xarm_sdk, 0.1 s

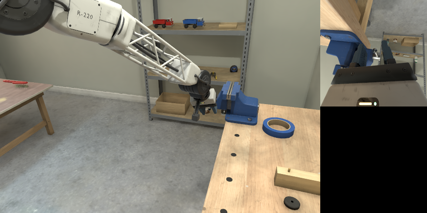R 948 376 932, 49 17 -85, -68 68 -26, 40. Camera 436 -349 1425, 33 82 -47, 91 -40 -6
arm.set_servo_cartesian([947.7, 376.3, 932.1, -163.0, 26.7, -127.0])
arm.set_gripper_position(362)

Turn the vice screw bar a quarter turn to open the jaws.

arm.set_servo_cartesian([952.1, 378.6, 922.1, -162.9, 26.8, -126.9])
